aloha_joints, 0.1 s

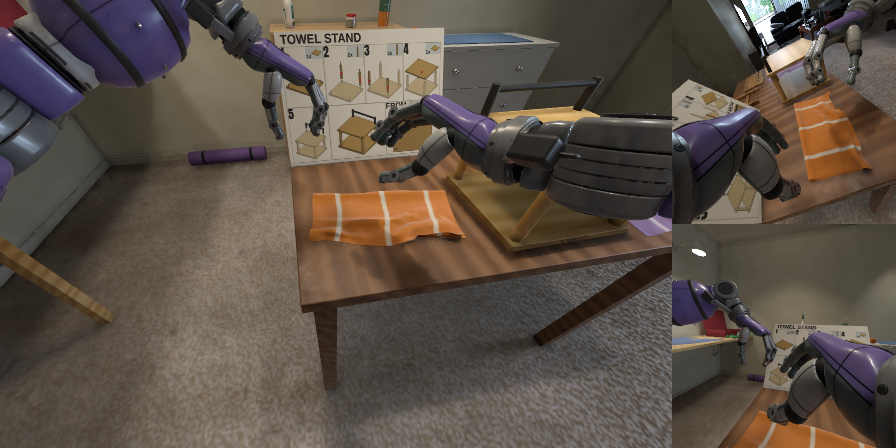R joints 144 46 -105 121 25 -19 111, 538 57 172, 9 73 -67, 81 35 48, 49, tips 15 15 124, 21 79 125, 4 79 125, -13 80 122. L joints 134 51 -76 74 113 -80 -28, 609 226 156, -12 -7 -99, -57 82 0, 50, tips 15 -14 125, 21 -79 126, 4 -79 125, -13 -80 122. Torso joints 216. Base. Head 18 45. Camera 219 25 348, 67 22 -71, 31 -95 0
[2.332, 0.892, -1.321, 1.300, 1.966, -1.391, -0.481, 0.52, 0.015, -0.014, 0.125, 0.021, -0.079, 0.126, 0.004, -0.079, 0.125, -0.013, -0.080, 0.122, 2.512, 0.795, -1.839, 2.115, 0.429, -0.332, 1.943, 0.52, 0.015, 0.015, 0.124, 0.021, 0.079, 0.125, 0.004, 0.079, 0.125, -0.013, 0.080, 0.122, 0.216, 0.000, 0.000, 0.000, 0.316, 0.787]

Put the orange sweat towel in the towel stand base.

[2.329, 0.892, -1.322, 1.301, 1.966, -1.388, -0.482, 0.52, 0.015, -0.014, 0.125, 0.021, -0.080, 0.125, 0.004, -0.079, 0.125, -0.013, -0.080, 0.122, 2.505, 0.815, -1.850, 2.133, 0.502, -0.406, 2.112, 0.52, 0.015, 0.014, 0.124, 0.021, 0.079, 0.125, 0.004, 0.079, 0.125, -0.013, 0.080, 0.122, 0.218, 0.000, 0.000, 0.000, 0.315, 0.787]
